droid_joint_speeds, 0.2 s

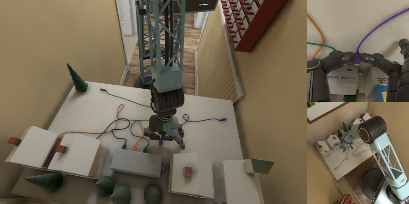R joints 27 57 11 100 -27 17 -67, 729 -218 41, 14 -3 -99, 32 95 2, 9, tips 0 -18 158, 30 95 176, 0 14 160, -30 95 176. Torso joints 657. Base. Camera 923 -321 676, -52 15 -84, 24 97 2

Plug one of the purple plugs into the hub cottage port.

[0.11, 0.13, 0.05, -0.26, -0.02, 0.14, -0.12, 1.00, 0.000, 0.000, 0.000, 0.000, 0.000, 0.000, 0.000, 0.000, 0.000, 0.000, 0.000, 0.000, 0.000, 0.000, 0.000, 0.00]
